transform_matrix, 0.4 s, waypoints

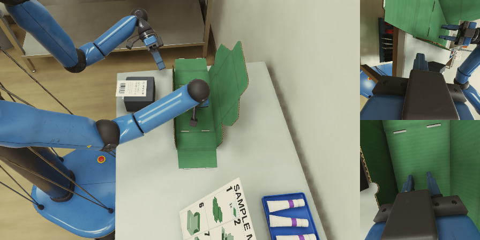R 592 57 899, 0 37 -93, 100 -1 0, 35. L 481 259 916, 35 -76 -55, -2 -59 81, 0. Base. Camera 482 -560 1827, 5 51 -86, 100 -9 0
right matrix: 0.004 1.000 0.005 0.592 0.929 -0.006 0.370 0.057 0.370 0.003 -0.929 0.899; gripper: 0.035
left matrix: 0.937 -0.020 0.348 0.481 0.271 -0.588 -0.762 0.259 0.220 0.808 -0.546 0.916; gripper: 0.000
base: 0.000 0.000 0.000

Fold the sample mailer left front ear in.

right matrix: 0.005 1.000 0.003 0.593 0.928 -0.006 0.372 0.058 0.372 0.001 -0.928 0.889
left matrix: 0.945 -0.035 0.326 0.515 0.238 -0.613 -0.753 0.240 0.226 0.789 -0.571 0.916
